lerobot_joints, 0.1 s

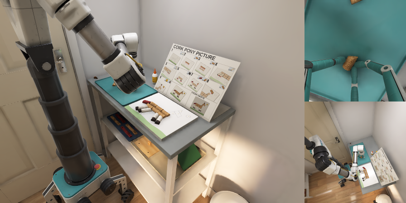R joints 24 26 -57 111 35 -101 74, 427 -79 16, 0 1 -100, 97 -22 0, 16, tips 0 -33 199, 5 1 200, -5 1 200. Torso joints 544. Base. Camera -180 -805 532, 61 57 -55, 68 -73 0
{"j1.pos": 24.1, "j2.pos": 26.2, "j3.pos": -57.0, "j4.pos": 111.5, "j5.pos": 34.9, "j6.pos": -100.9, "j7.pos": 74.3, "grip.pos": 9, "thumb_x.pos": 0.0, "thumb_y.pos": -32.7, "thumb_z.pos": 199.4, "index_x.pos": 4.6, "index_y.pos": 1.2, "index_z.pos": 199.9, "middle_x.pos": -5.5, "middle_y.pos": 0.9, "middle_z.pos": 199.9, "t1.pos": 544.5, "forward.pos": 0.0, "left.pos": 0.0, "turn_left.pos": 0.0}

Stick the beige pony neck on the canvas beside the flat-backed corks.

{"j1.pos": 24.0, "j2.pos": 26.2, "j3.pos": -57.1, "j4.pos": 111.0, "j5.pos": 34.8, "j6.pos": -100.5, "j7.pos": 74.2, "grip.pos": 0, "thumb_x.pos": 0.0, "thumb_y.pos": -26.6, "thumb_z.pos": 198.6, "index_x.pos": -3.4, "index_y.pos": -1.7, "index_z.pos": 196.9, "middle_x.pos": 2.5, "middle_y.pos": -2.0, "middle_z.pos": 196.9, "t1.pos": 544.2, "forward.pos": -0.1, "left.pos": 0.1, "turn_left.pos": 0.0}
